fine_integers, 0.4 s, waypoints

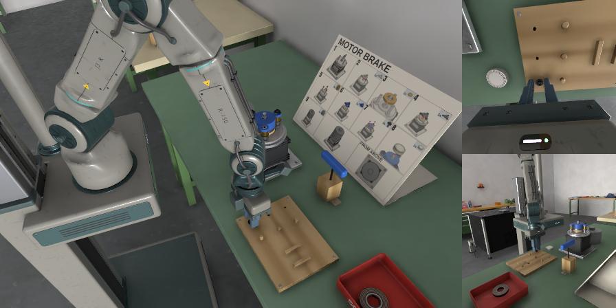R 382 -203 34, 0 1 -100, 16 -99 -1, 21. Base. Camera 247 -672 737, 15 70 -70, 95 -29 -8
38202,-20270,3359,-31235,-2544,44,2053,0,0,0

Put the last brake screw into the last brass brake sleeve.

38209,-20263,3369,-31232,-2551,47,0,0,5,3
